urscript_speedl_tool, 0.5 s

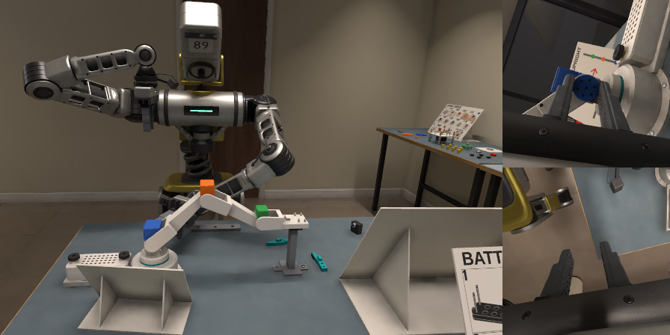R -309 186 1028, 0 100 0, 8 0 -100, 35. L -229 413 793, -39 -4 -92, -9 100 -1, 31. Base. Camera 513, 1 28 96, 100 -4 0

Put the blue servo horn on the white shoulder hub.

speedl(in_tool([0.000, 0.000, 0.000, 0.00, 0.00, 0.00]), a=5) # right
rq_move(174) # right
speedl(in_tool([0.001, 0.000, -0.005, 0.00, -0.01, 0.01]), a=5) # left
rq_move(145) # left
set_base([0.000, 0.000, 0.000])
